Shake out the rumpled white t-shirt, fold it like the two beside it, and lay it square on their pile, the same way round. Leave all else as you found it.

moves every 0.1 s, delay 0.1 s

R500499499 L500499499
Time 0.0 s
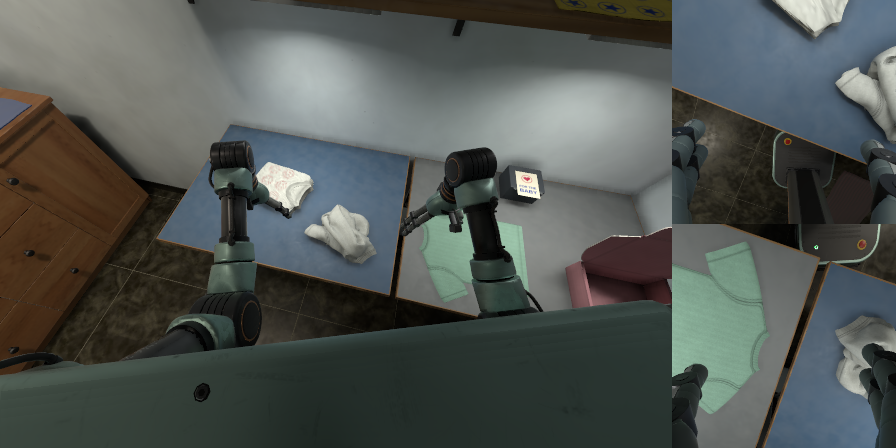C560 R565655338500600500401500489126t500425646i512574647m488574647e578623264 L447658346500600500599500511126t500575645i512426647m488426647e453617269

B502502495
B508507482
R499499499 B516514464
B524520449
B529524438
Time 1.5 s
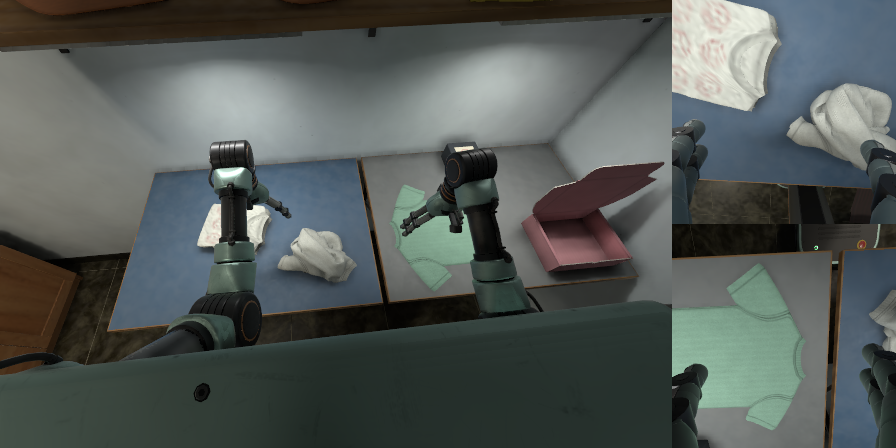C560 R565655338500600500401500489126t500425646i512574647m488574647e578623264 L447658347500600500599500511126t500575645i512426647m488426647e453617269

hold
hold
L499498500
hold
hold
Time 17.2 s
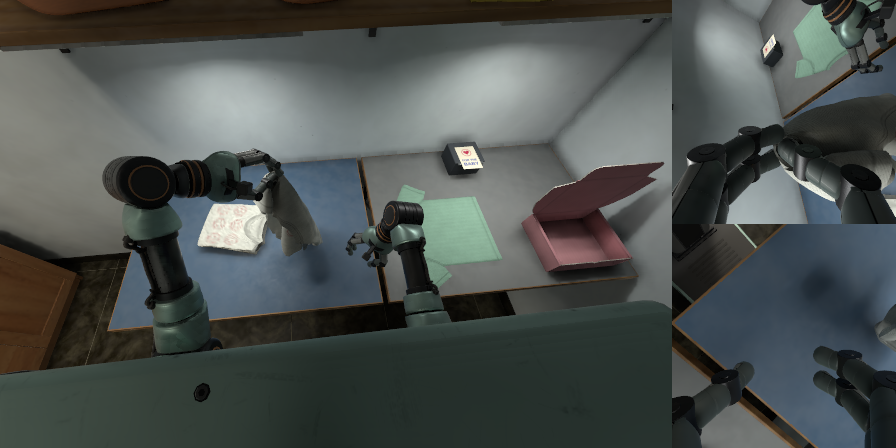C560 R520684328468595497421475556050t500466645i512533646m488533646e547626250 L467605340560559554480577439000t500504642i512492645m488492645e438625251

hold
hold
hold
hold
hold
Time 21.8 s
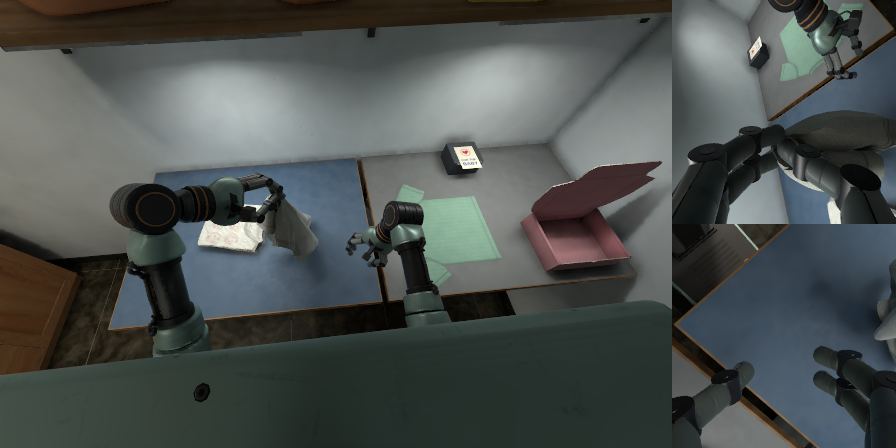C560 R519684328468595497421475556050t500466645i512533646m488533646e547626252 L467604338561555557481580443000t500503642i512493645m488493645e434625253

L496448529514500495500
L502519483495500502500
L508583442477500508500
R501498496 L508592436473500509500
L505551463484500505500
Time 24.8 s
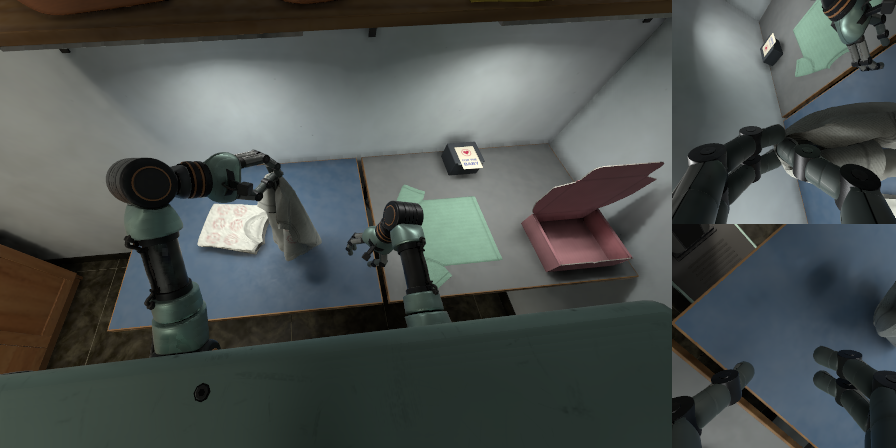C560 R520684328468595497421475556050t500466645i512533646m488533646e547626250 L467607341560559554480577439000t500503642i512493645m488493645e437625250

hold
hold
hold
hold
hold
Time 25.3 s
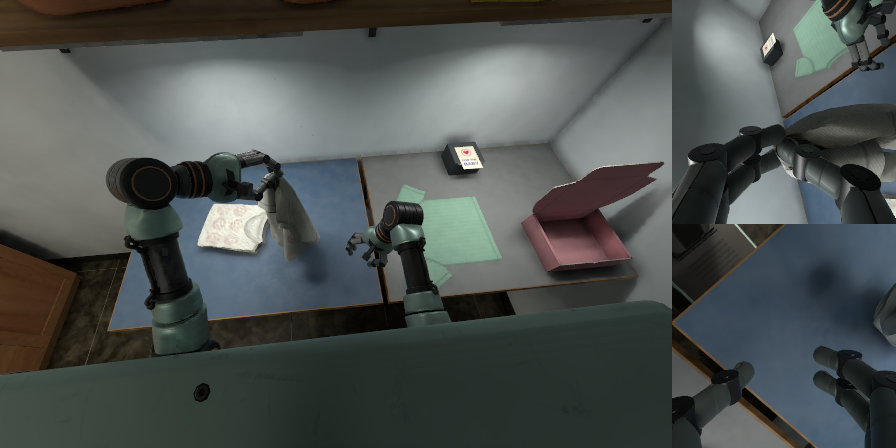C560 R520684328468595497421475556050t500466645i512533646m488533646e547626250 L467607341560559554480577439000t500503642i512493645m488493645e437625250

hold
hold
hold
hold
hold
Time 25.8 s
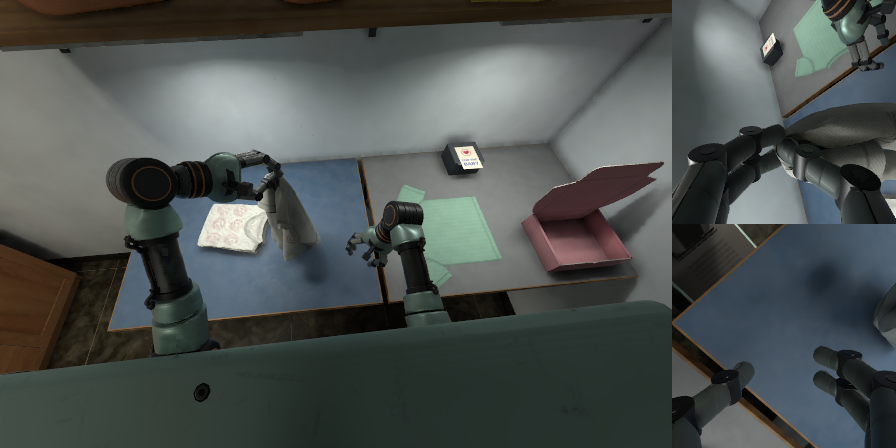C560 R520684328468595497421475556050t500466645i512533646m488533646e547626250 L467607341560559554480577439000t500503642i512493645m488493645e437625250

hold
hold
hold
hold
hold
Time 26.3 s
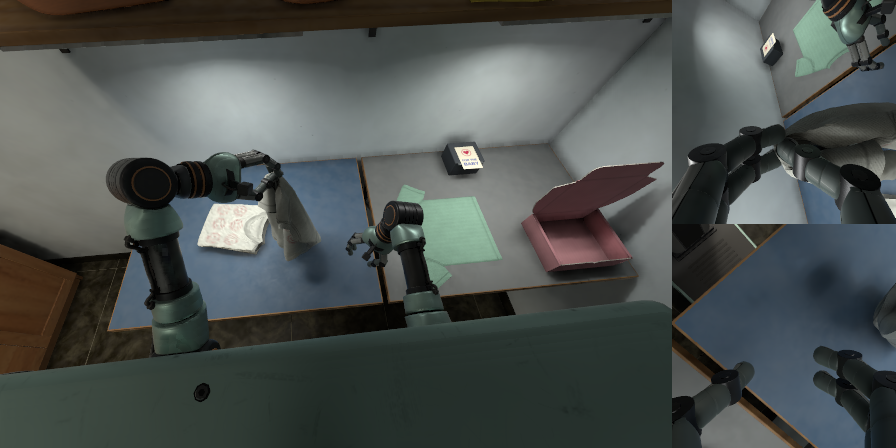C560 R520684328468595497421475556050t500466645i512533646m488533646e547626250 L467607341560559554480577439000t500503642i512493645m488493645e437625250

hold
hold
hold
hold
hold
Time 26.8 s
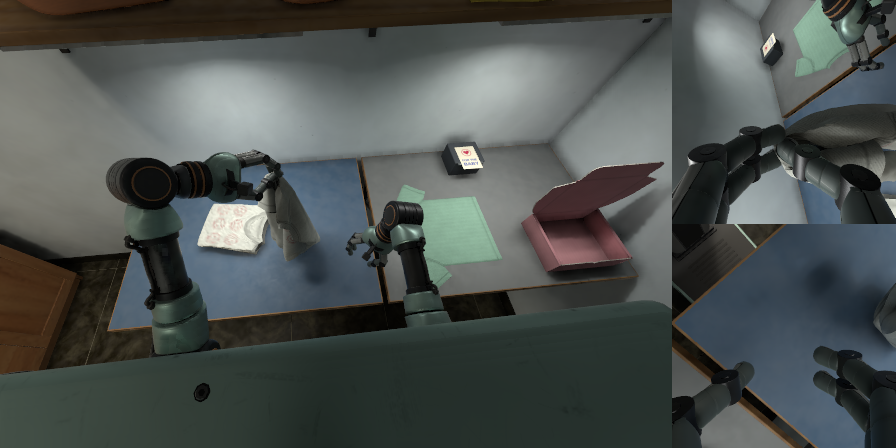C560 R520684328468595497421475556050t500466645i512533646m488533646e547626250 L467607341560559554480577439000t500503642i512493645m488493645e437625250

hold
hold
hold
hold
hold
hold
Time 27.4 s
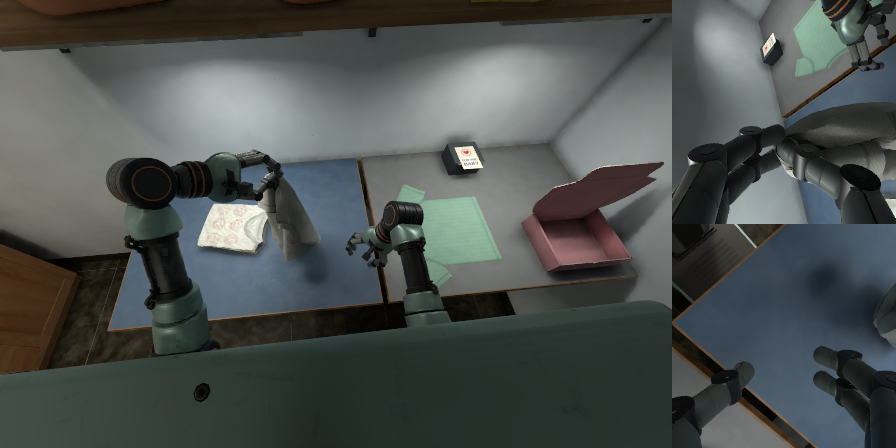C560 R520684328468595497421475556050t500466645i512533646m488533646e547626250 L467607341560559554480577439000t500503642i512493645m488493645e437625250

hold
hold
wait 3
R512504498499498500500 L501497499
R521508496499495500500 L502495499
R517509494499494502500 L503493500501500500500
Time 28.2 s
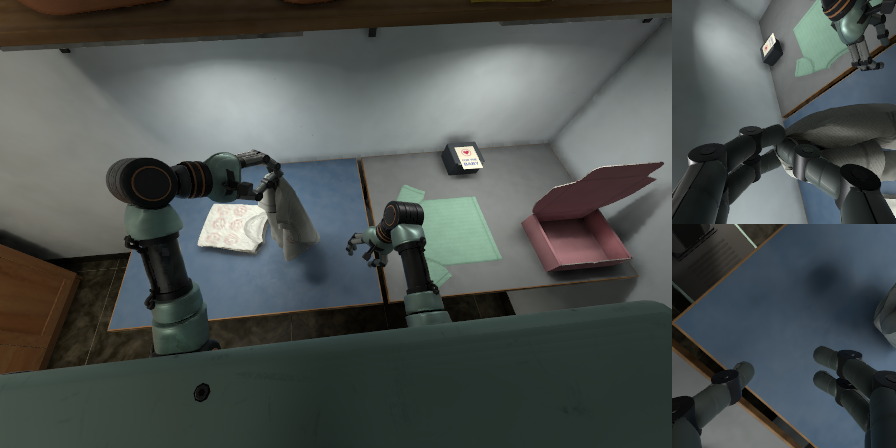C560 R523685327468595495420476555050t500466645i512533646m488533646e552627251 L467606341560559554480577439000t500503642i512493645m488493645e438625251

R505507492499493505500 L504492500
R496505490498493507500 L503491500501501499500
R491504490498493509500 L502490500501501499500
R488503489498493511500 L502490500502500499500
R485502488498493512500 L503490500
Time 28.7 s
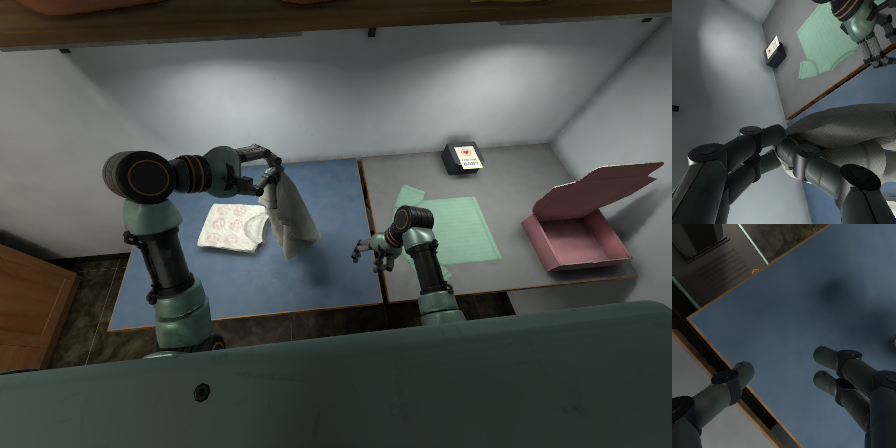C560 R522688323459590488417468545050t500466645i512533646m488533646e556627251 L468602342561557555480578440000t500503642i512493645m488493645e440624254

R485500488498493512500 L504489500
R483499487498494513500 L504488501501501500500
R482498487499494515500 L503489501502501499500
R481497487499494516500 L503489501
R481495488499494516500 L503488500501500499500
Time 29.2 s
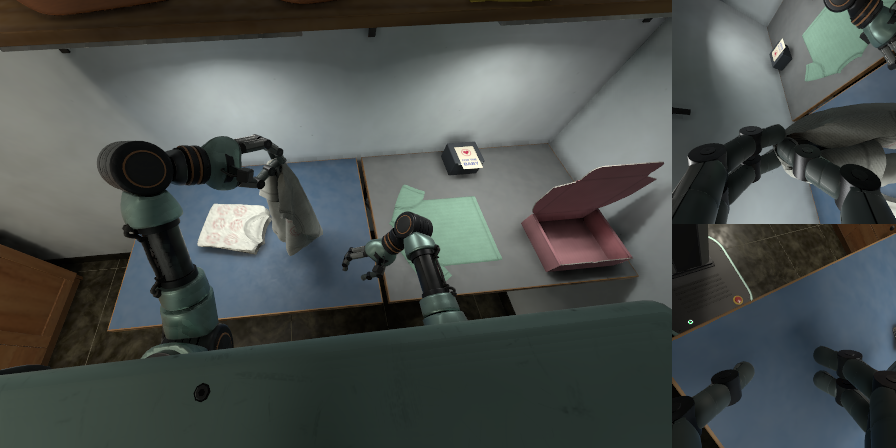C560 R514688317442579480421452538050t500466645i512533646m488533646e557627251 L469598343562555556481579442000t500503642i512493645m488493645e441623257

R481493488499495517500 L504488501501500499500
R481492489500496518500 L504490501502500499500
R481490489500497518500 L504489501
R482489490501497518500 L503489500
R483488491501498519500 L503489500501500500500
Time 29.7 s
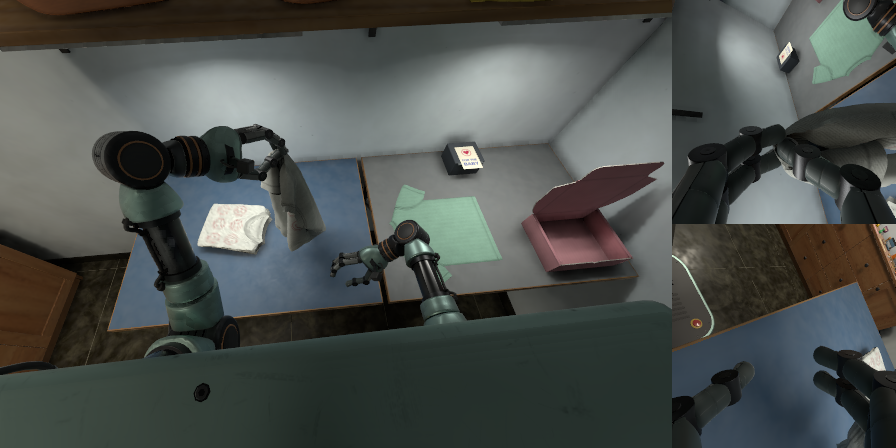C560 R503684311421556474438428532050t500466645i512533646m488533646e557627251 L472592344563553557482581444000t500503642i512493645m488493645e445622261

R484487493502499519500 L503490500502500499500
R485485494502500519500 L503490500
R486484495502502519500 L502491500
R488484497502503519500 L502492500501500500500
R490484498503504519500 L502493500
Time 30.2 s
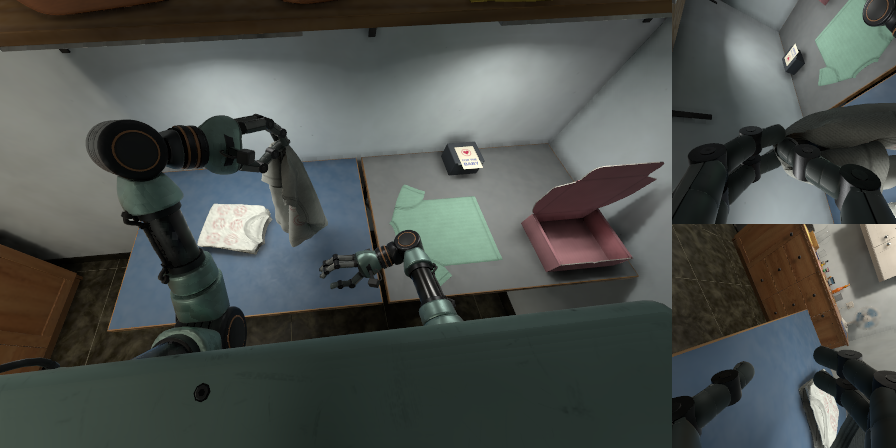C560 R494676308407527475466411529050t500466645i512533646m488533646e557627251 L473587345563552558483582446000t500503642i512493645m488493645e447620264

R492483500503505518500 L502493500501501500500
R494483501503506517500
R495483503503507517500
R497484504503508517500
R499485505503509517500
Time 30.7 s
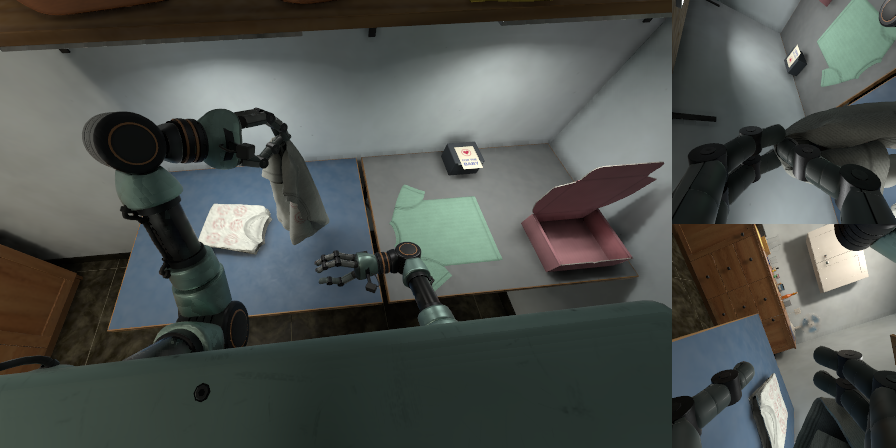C560 R491667310401498486498403526050t500466645i512533646m488533646e557627250 L473585345564551558482583447000t500503642i512493645m488493645e448620266

R501486506503509515500
R503486507503510514500
R505487508502511513500
R506489508502512513500
R506490508502512512500
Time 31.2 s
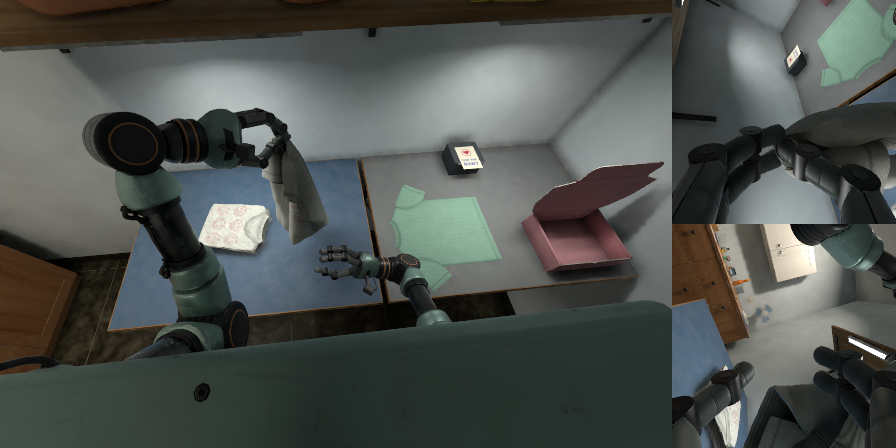C560 R492660314404473503528406519050t500466645i512533646m488533646e556627250 L473585345564551558482583447000t500503642i512493645m488493645e448620266

R507491509502512511500
R509492509502512510500
R510493509502513510500
R510495508501513509500
R510496508501512508500
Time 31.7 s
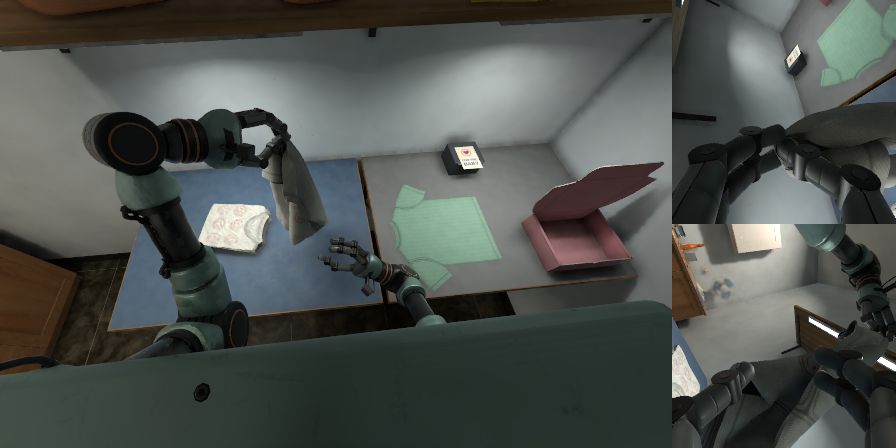C560 R497656320414454522548413507050t500466645i512533646m488533646e555627250 L473586345564551558482583447000t500503642i512493645m488493645e448620266

R510497507500512507500
R510497507500512506500
R510499506500511505500
R510499506500510505500
R509499505500510505500
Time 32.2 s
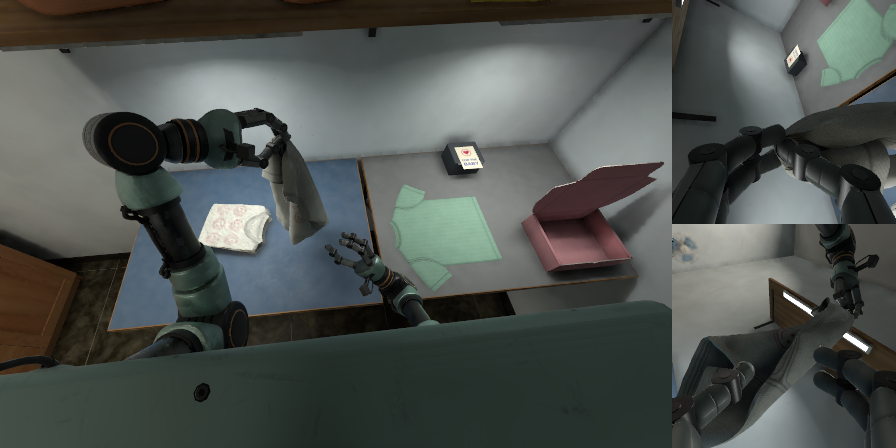C560 R502655325425446538558418496050t500466645i512533646m488533646e554627250 L473585345564551558482583447000t500503642i512493645m488493645e448620266

R508500504500509504500
R505500502
hold
hold
hold
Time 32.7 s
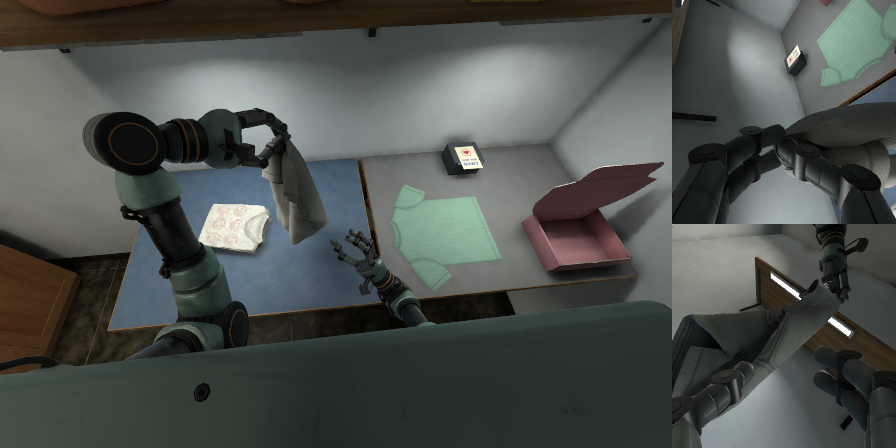C560 R505655327432442545561421491050t500466645i512533646m488533646e554627250 L473585345564551558482583447000t500503642i512493645m488493645e448620266

hold
L500499498
L500498497
hold
hold
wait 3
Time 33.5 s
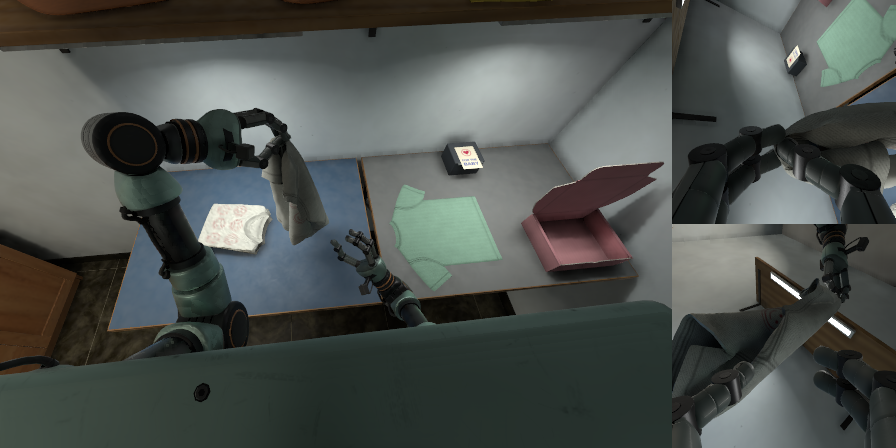C560 R505655327432442545561421491050t500466645i512533646m488533646e554627250 L473585345564551558482583447000t500503642i512493645m488493645e448620266

R500499499500501500500
hold
R500499499499500500500
R499499501495498501500
R498498502491496502500
R497498503488495503500
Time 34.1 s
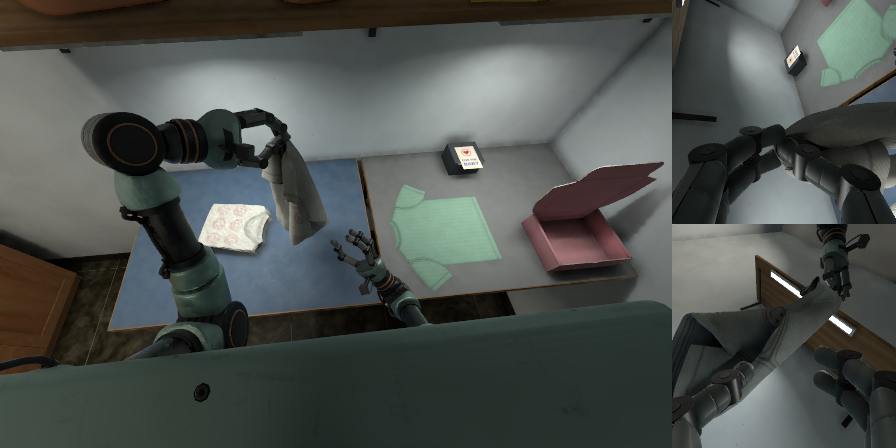C560 R505655327432444547561421495050t500466645i512533646m488533646e554627248 L473585345564551558482583447000t500503642i512493645m488493645e448620266

R496498504486495504500
R495498505484495504500
R495498506483494504500
R496498506483493504500
R496498506483493504500
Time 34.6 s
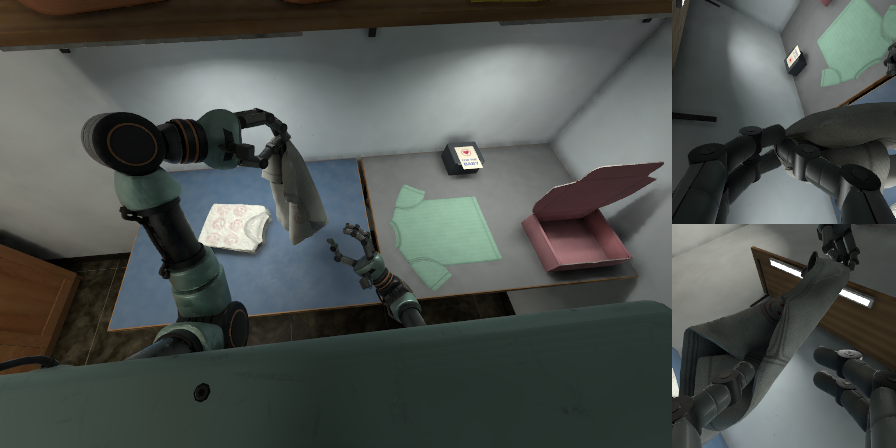C560 R502654330430453554565428523050t500466645i512533646m488533646e553627241 L473585345564551558482583447000t500503642i512493645m488493645e448620266

R496498505484494503500
R497498505484495503500
R497498504487496503500
R497498503490496503500
R496497503
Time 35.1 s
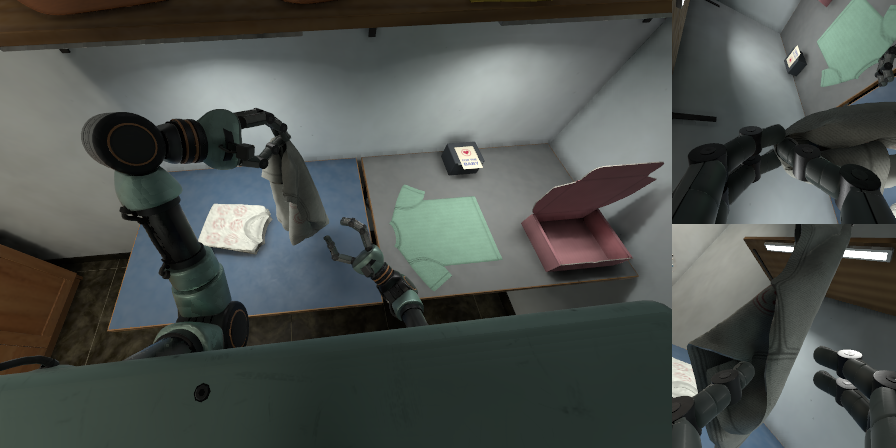C560 R500654333427464558566441547050t500466645i512533646m488533646e553627237 L473585345564551558482583447000t500503642i512493645m488493645e448620266

R495497504498499500500
R493496505
R491495506
R490494506
R490495506
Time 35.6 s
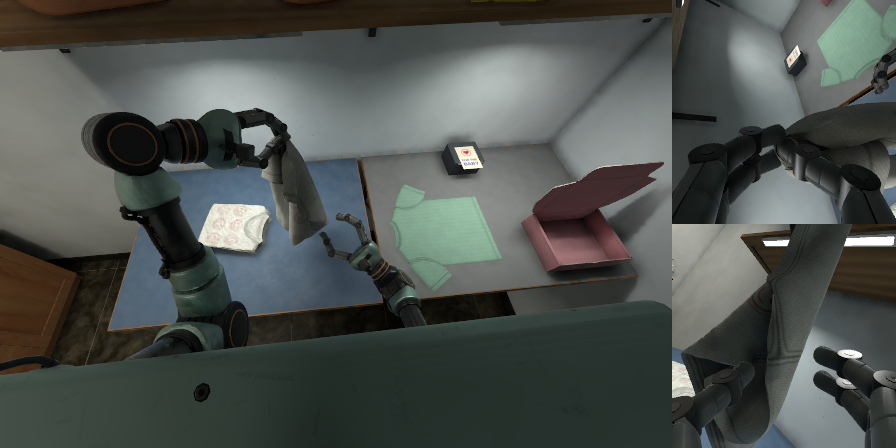C560 R497653336426466558565443550050t500466645i512533646m488533646e551627238 L473585345564551558482583447000t500503642i512493645m488493645e448620266

R491495506
R491495506
R493495505
R495496504
R497497502
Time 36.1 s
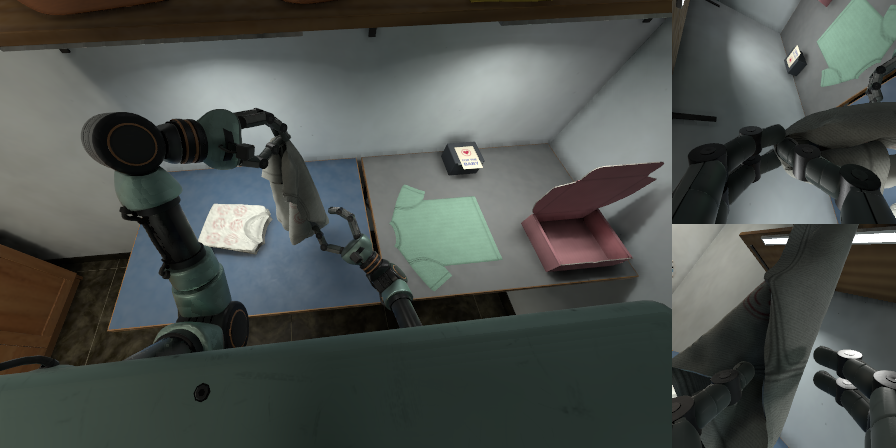C560 R493651340426466558565443550050t500466645i512533646m488533646e548626240 L473585345564551558482583447000t500503642i512493645m488493645e448620266

hold
hold
Rt500501500i500499500m500499500
R499499500t500503500i500498500m500498500
R498499501t500510498i500493499m500493499
R498498501t500505500i500495500m500495500
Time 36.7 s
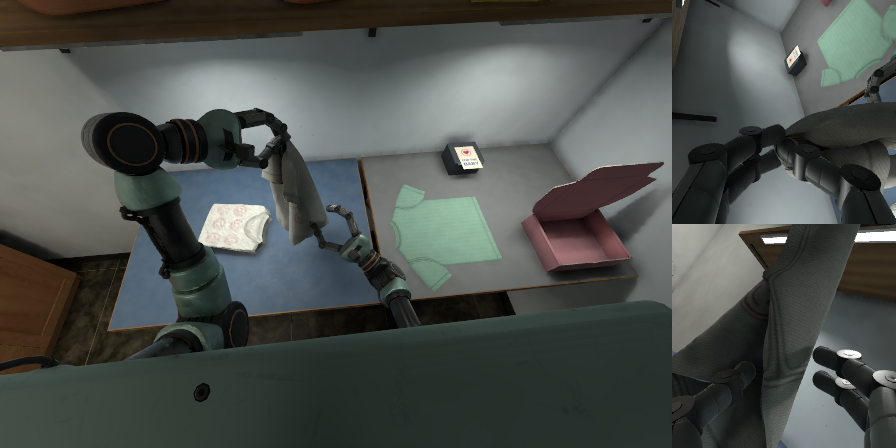C560 R492650341426466558565443550047t500468645i512532646m488532646e547626241 L473585345564551558482583447000t500503642i512493645m488493645e448620266

R499498500t500504500i500496500m500496500
Rt500503500i500498500m500498500
R500499499t500513497i500490498m500490498
Rt500504500i500496500m500496500
Rt500501501i500497501m500497501
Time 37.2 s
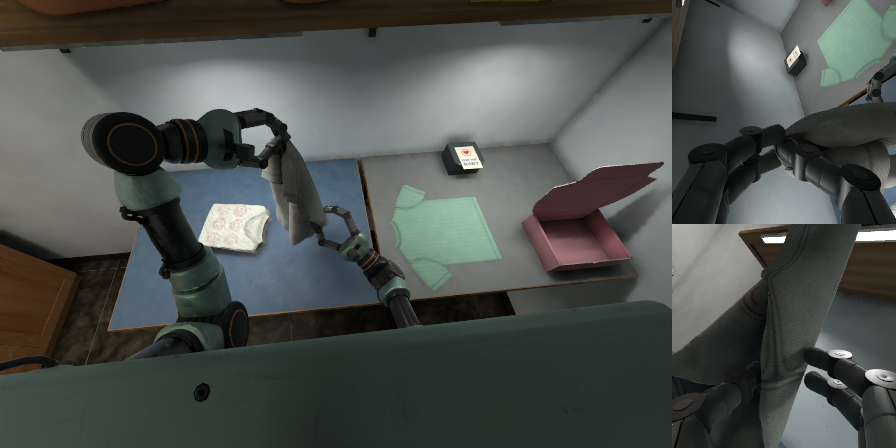C560 R491650341426466558565443550024t500481644i512522645m488522645e547626241 L473585345564551558482583447000t500503642i512493645m488493645e448620266

Rt500502500i500498500m500498500
Rt500513495i500490497m500490497
Rt500523491i500483494m500483494
Rt500521491i500483494m500483494
R500499499t500514494i500487496m500487496
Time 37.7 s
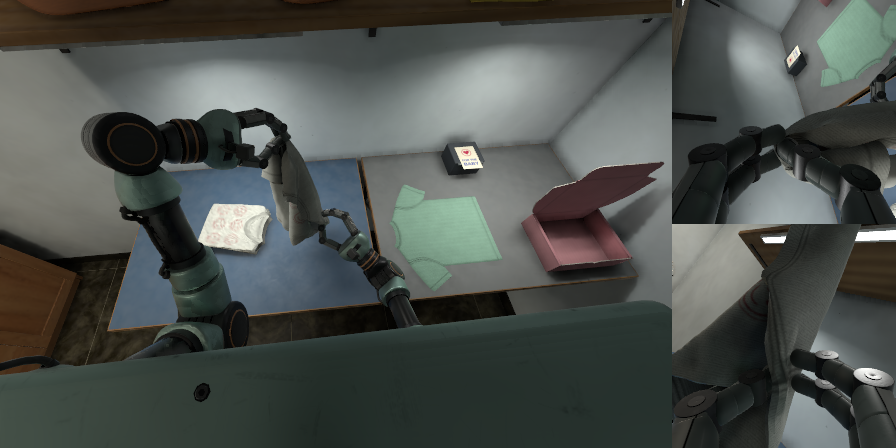C560 R491650341426466558565443550000t500497638i512509642m488510642e547626241 L473585345564551558482583447000t500503642i512493645m488493645e448620266

Rt500510496i500489497m500489497
Rt500511495m500488496
Rt500512495i500489496m500487496
Rt500513494i500488495m500487495
Rt500514493m500486494
